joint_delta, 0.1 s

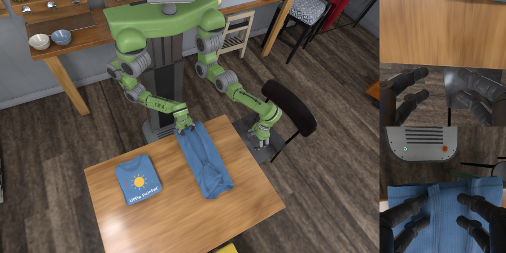R joints -33 -50 67 92 56 -128 -8, 295 -6 29, 0 21 -98, 0 98 21, 40, tips 19 -28 146, 18 28 147, -18 28 147, -18 -28 147. L joints 8 6 86 19 50 -134 42, 585 262 171, 10 1 -99, -99 0 -10, 40, tips 18 28 147, 18 -28 146, -18 -28 146, -18 28 146. Torso joints 641. Base. Camera 863 -344 1205, -43 27 -86, 44 90 6

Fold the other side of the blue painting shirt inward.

R479512502486494507516500t500500500i500500500m500500500r500500500 L500500500500500500500501t500500500i500500500m500500500r500500500 B500500500
